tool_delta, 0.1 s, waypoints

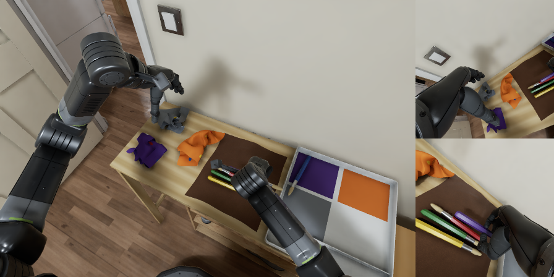R 111 714 342, 0 100 0, 47 0 88, 4, tips 18 33 106, 19 59 108, 7 45 65, -10 42 58, -22 41 52. L -128 429 426, 0 100 0, -47 0 -88, 96, tips 15 12 123, 21 -106 124, 4 -106 125, -13 -107 122, -28 -104 102. Base. Camera 1613, -4 81 58, 100 5 0

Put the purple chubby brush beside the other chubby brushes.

R516492501499501500496t500502499i501496498m500500500r500500500l501498502 L500500500500500500500 B500500500
